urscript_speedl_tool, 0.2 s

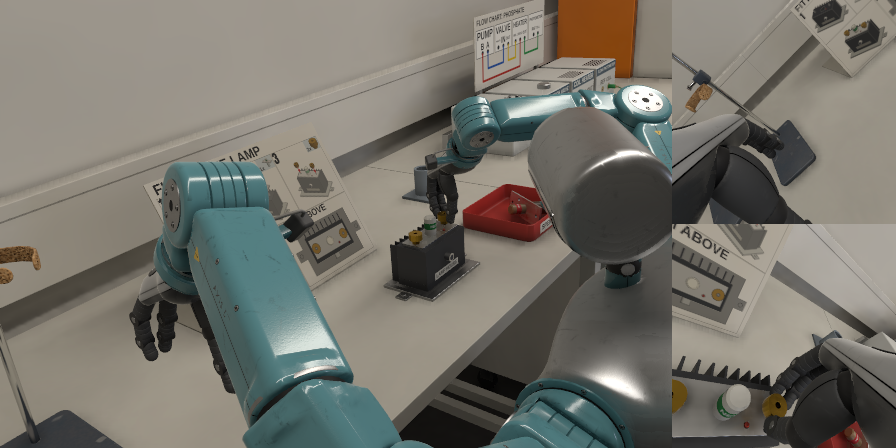R 158 493 1177, 0 100 -1, -29 1 96, 16, tips 13 30 123, 24 63 125, 6 60 124. L -183 371 565, 0 100 0, 76 0 -65, 96, tips 15 12 123, 21 -106 124, 4 -106 125. Base. Camera 603, -4 39 92, 99 10 0

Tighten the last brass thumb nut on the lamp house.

speedl(in_tool([0.001, 0.002, 0.001, 0.00, 0.02, 2.08]), a=5) # right
rq_move(249) # right
set_thumb([0.001, -0.010, 0.003]) # right
set_index([0.002, 0.006, 0.002]) # right
set_middle([0.000, 0.009, 0.005]) # right
speedl(in_tool([0.000, 0.000, 0.000, 0.00, 0.00, 0.00]), a=5) # left
rq_move(0) # left
set_thumb([0.000, 0.000, 0.000]) # left
set_index([0.000, 0.000, 0.000]) # left
set_middle([0.000, 0.000, 0.000]) # left
set_base([0.000, 0.000, 0.00])
